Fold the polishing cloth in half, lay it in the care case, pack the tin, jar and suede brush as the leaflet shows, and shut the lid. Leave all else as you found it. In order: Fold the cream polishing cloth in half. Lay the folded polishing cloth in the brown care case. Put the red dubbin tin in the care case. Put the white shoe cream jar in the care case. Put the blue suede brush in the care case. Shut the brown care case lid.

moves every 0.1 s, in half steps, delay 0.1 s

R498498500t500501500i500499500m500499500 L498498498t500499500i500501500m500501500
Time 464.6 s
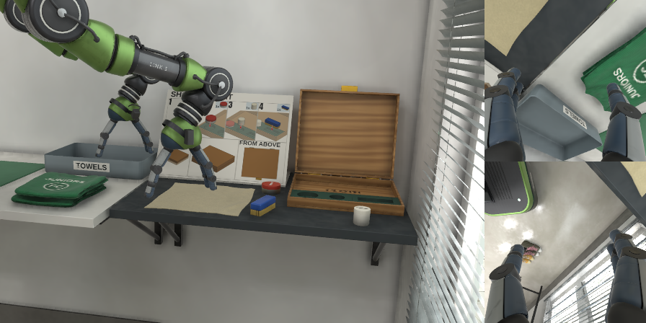C513 R470577519500600500585500553126t500425646i512574647m488574647e416489486 L419577608500600500415500447126t500575645i512426647m488426647e364485580

R482504500502494498500t500509500i500491500m500491500 L492506483502494496500t500491500i500509500m500509500
R458512502509486493500t500512500i500488500m500488500 L480514458509486489500t500488500i500512500m500512500
R423522503513478489500t500511500i500489500m500489500 L461518426513478485500t500489500i500511500m500511500
R395526502517470486500t500510499i500490499m500490499 L441512400514472481500t500489500i500511500m500511500
R375526502517464486500t500511500i500489500m500489500 L422500384514470483500t500489500i500511500m500511500
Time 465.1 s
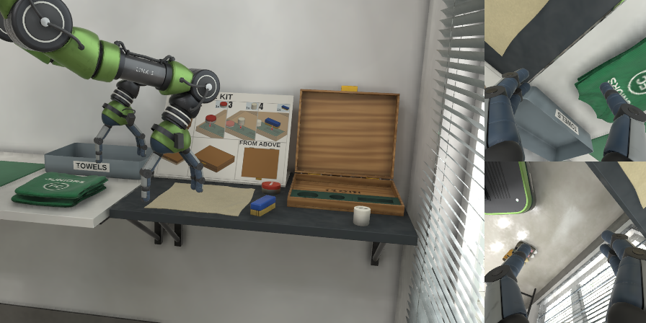C513 R463580520503600505580494560106t500438646i512561647m488561647e408493483 L416579601505600505420507440107t500563646i512439647m488439647e356491575

R363526503518460484500t500511500i500489500m500489500 L413490377509470487500t500489500i500511500m500511500
R361524505515458485500t500512500i500488500m500488500 L409484377507470491500t500489500i500511500m500511500
R361526505515458485500t500511500i500489500m500489500 L409484379505472494500t500489500i500511500m500511500
R367526504513460487500t500511500i500489500m500489500 L410488385504474496500t500489500i500511500m500511500
R375524504513462489500t500504500i500497500m500497500 L414494391504476496500t500497500i500503500m500503500
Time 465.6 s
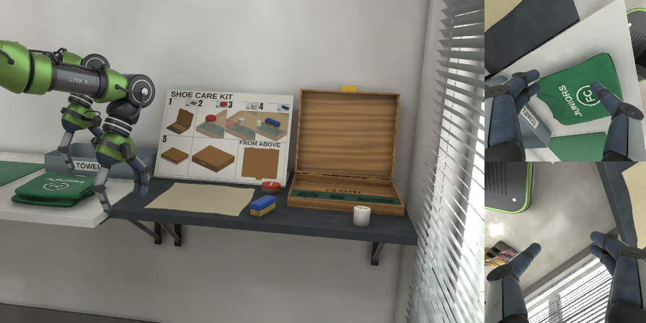C513 R435585521511598518558479578072t500455646i512544647m488544647e382501468 L399577576511598514435518426073t500546646i512455647m488455647e326501558

R393520502511468491500t500514498i500490499m500490499 L422500406502480498500t500487498i500510499m500510499
R413514502509474493500t500504500i500497500m500497500 L437504424502484498500t500497500i500502500m500502500
R442510501t500513498i500489499m500489499 L458506450t500487498i500511499m500511499
R468506501502490498500t500496500i500502500m500502500 L476504474t500503500i500499500m500499500
L491502489
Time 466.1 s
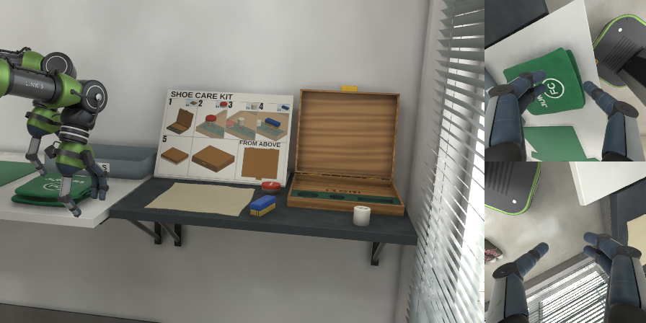C513 R417588521513596526541471586053t500465645i512536646m488536646e371501455 L386578560510598518445521419056t500536645i512463647m488463647e307501554

Rt500493501 Lt500506501
hold
hold
hold
R498498498
R496498498
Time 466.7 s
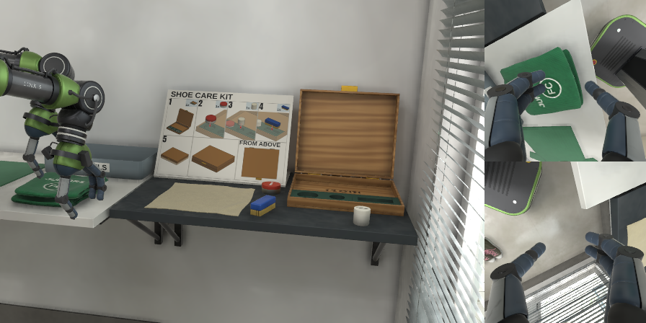C513 R415589521512596526540471587060t500461645i512538646m488538646e371501455 L385578559510598518445520419060t500539646i512462646m488462646e305500554

L498498498
hold
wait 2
B501500500
B505497503
B513491507
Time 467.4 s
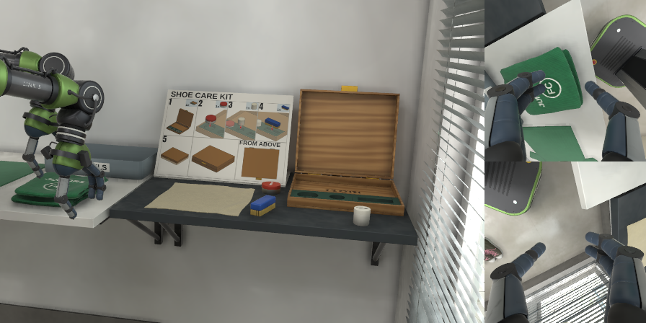C513 R415589521512596526540471587061t500461646i512538646m488538646e371501454 L385578559510598518445520419060t500539646i512462646m488462646e305500554

L502500500 B523485511
B532480515
B539476520
B546472523
B551470525
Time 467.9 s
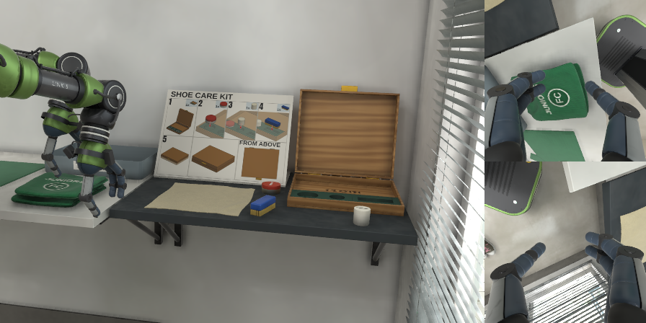C513 R429589525511596527535471589061t500461646i512538646m488538646e389501457 L397578561510598518449521416060t500539646i512462646m488462646e319500553

B554468527
B556466529
B557465529
B556466528
B554468527
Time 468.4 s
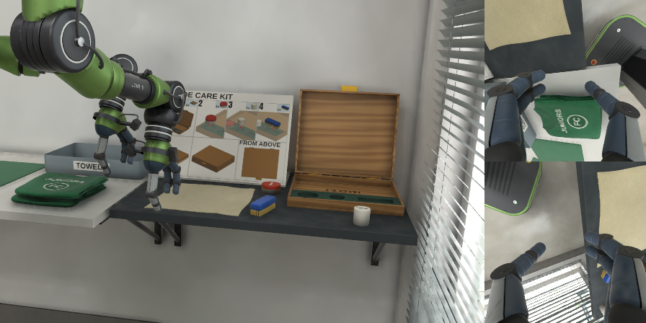C513 R461589537508596528526471592061t500461646i512538646m488538646e428501465 L425578570507598519458520412060t500539646i512462646m488462646e348500553

B550470525
B545473522
B538476519
B530481515
B522486511
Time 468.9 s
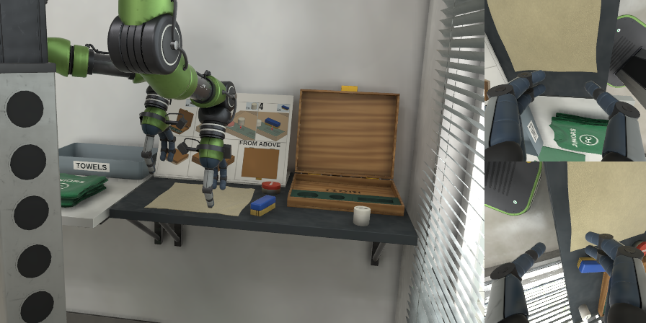C513 R488589550505596528518471594061t500461646i512538646m488538646e461501475 L450578580505598520466520408060t500539646i512462646m488462646e373500556

B513492507
hold
hold
R496492502 L482510474502494498500 B500500500
R500488504 L473524447506488497500
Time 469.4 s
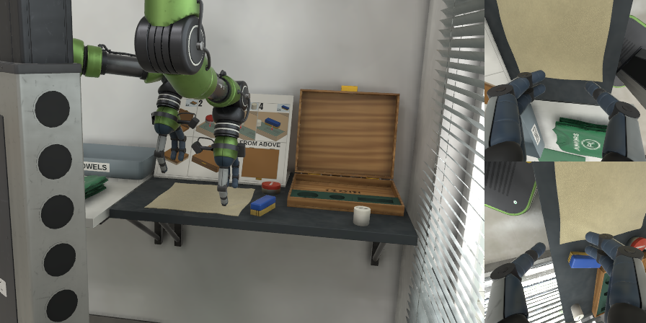C513 R494589554504596529515471594061t500461646i512538646m488538646e469501477 L455578582505598520468520407060t500539646i512462646m488462646e379500557

R503490508 L465538420508484497500
R505496509 L460546408511480495500
R502504504 L460546416511480495500
R498508502 L466544435509482495500
L478530460505488494500
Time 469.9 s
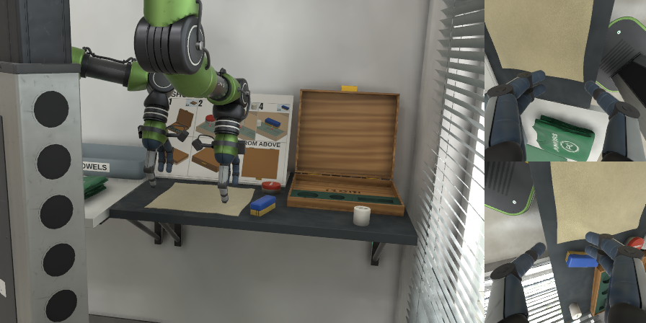C513 R494588555505596529515471594061t500461646i512538646m488538646e469501479 L449585568504596527479527406060t500539646i512462646m488462646e369499558

R498504500
hold
hold
hold
hold
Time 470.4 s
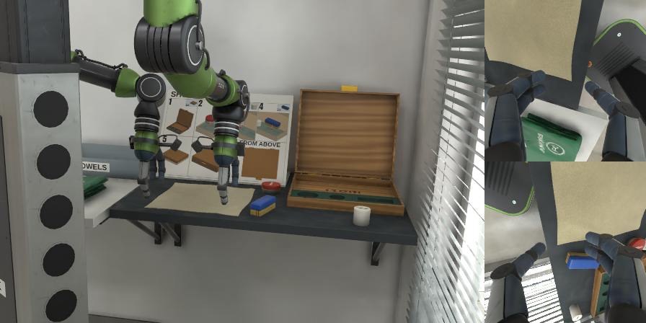C513 R494589555505596529515471595061t500461646i512538646m488538646e469501479 L446589563505596529485529406060t500539646i512462646m488462646e366498560

hold
R500526496496502500500t500498500i500502500m500502500 L498526500496500502500t500502500i500498500m500498500
R501552492492502501500 L500552500492500501500
R503568492490502501500 L502568500488502503500
R503566492490502501500 L502566500490502501500
